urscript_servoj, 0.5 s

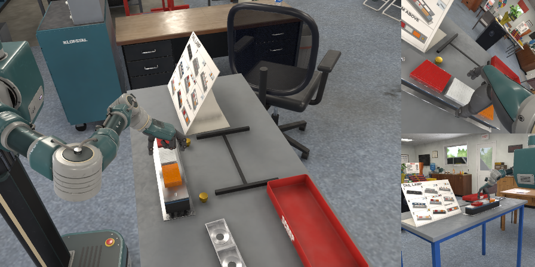R joints 83 41 -100 122 39 -75 85, 492 -35 104, 1 0 -100, 99 12 1, 92, tips 15 -6 124, 23 101 125, 6 100 126, -10 40 66, -21 39 60. Torso joints 733. Base. Camera 569 -887 828, 4 78 -62, 99 -9 -5
servoj([1.4421, 0.7072, -1.7410, 2.1336, 0.6869, -1.3018, 1.4752])
rq_move(11)
set_thumb([0.015, -0.006, 0.124])
set_index([0.023, 0.101, 0.125])
set_middle([0.006, 0.100, 0.126])
set_ring([-0.010, 0.040, 0.066])
set_little([-0.021, 0.039, 0.060])
set_torso([0.733])
set_base([0.000, 0.000, 0.0000])

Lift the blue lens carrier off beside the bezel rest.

servoj([1.3832, 0.6938, -1.7928, 2.0945, 0.5968, -1.2563, 1.5081])
set_index([0.023, 0.100, 0.125])
set_middle([0.006, 0.100, 0.125])
set_little([-0.021, 0.039, 0.059])
set_base([0.000, 0.000, -0.0001])
